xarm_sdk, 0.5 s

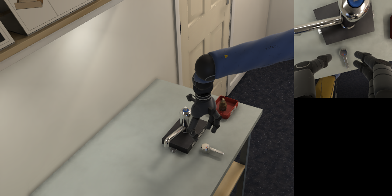R 709 -244 964, -1 0 -100, 3 -100 0, 65, tips 0 -44 177, 15 43 178, -15 43 178. Camera -25 416 1896, 70 -39 -60, -56 -82 -10
arm.set_servo_cartesian([708.9, -244.0, 963.6, 179.8, 0.3, 1.7])
arm.set_gripper_position(363)
arm.move_thumb(0.0, -44.5, 176.5)
arm.move_index(15.2, 43.0, 177.9)
arm.move_middle(-15.2, 43.0, 178.1)

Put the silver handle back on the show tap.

arm.set_servo_cartesian([698.6, -243.2, 923.0, 180.3, 0.4, 18.4])
arm.set_gripper_position(368)
arm.move_thumb(0.0, -45.0, 176.6)
arm.move_index(15.2, 43.9, 178.0)
arm.move_middle(-15.2, 43.7, 178.1)
